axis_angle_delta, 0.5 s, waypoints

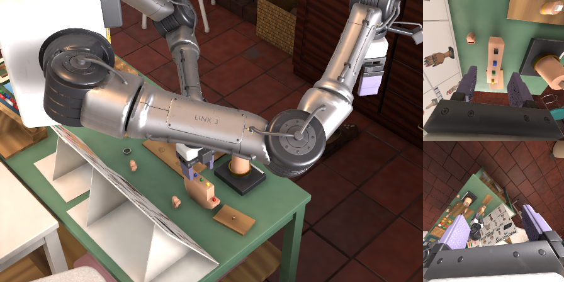R 591 -122 560, 0 0 -100, 0 -100 0, 94. L 269 69 136, 1 -1 -100, 87 49 0, 56. Camera 157 -1083 1350, 9 71 -69, 99 -14 -2

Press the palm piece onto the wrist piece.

right position: 0.0 0.0 -0.1; rotation: -0.10 0.10 -0.99 0.2
left position: 0.0 0.0 -1.2; rotation: 0.08 0.06 1.00 5.5
